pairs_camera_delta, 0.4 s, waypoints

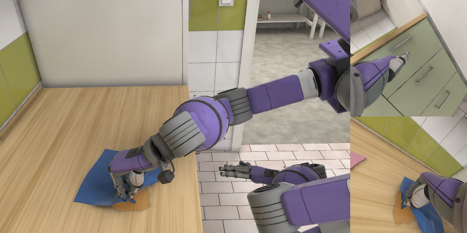R -112 175 678, -11 81 57, -95 -25 17, 0, tips 14 38 125, 22 50 126, 4 50 126, -12 47 122. L 235 238 985, -42 66 63, 83 56 -3, 28, tips 55 -104 75, 26 -140 101, 5 -154 102, -18 -145 97. Camera 1418, -2 -84 -54

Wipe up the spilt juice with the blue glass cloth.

R: position x=-3 y=+31 z=-43 rotation rx=+0.0 ry=-3.0 rz=-0.3 thumb thumb_x=+2 thumb_y=+14 thumb_z=-5 index index_x=-2 index_y=-9 index_z=-3 middle middle_x=+0 middle_y=-3 middle_z=-2 ring ring_x=+0 ring_y=+0 ring_z=+0 | L: grip=-1 thumb thumb_x=+0 thumb_y=+0 thumb_z=+0 index index_x=+0 index_y=-3 index_z=-3 ring ring_x=+0 ring_y=+0 ring_z=+0
